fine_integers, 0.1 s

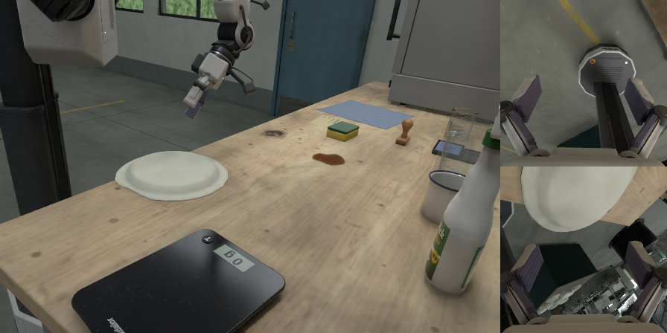R 361 -383 117, -51 -42 -75, -3 -86 51, 96. L 564 248 229, 0 0 -100, 0 -100 0, 96. Camera 347 -1163 346, 19 89 -42, 98 -17 8
36108,-38337,11675,25356,-2216,-6873,9599,56376,24774,22861,-31398,-2,32,9599

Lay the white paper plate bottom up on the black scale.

35051,-37114,12011,23773,-3057,-7406,9600,56353,24768,22865,-31416,0,14,9600
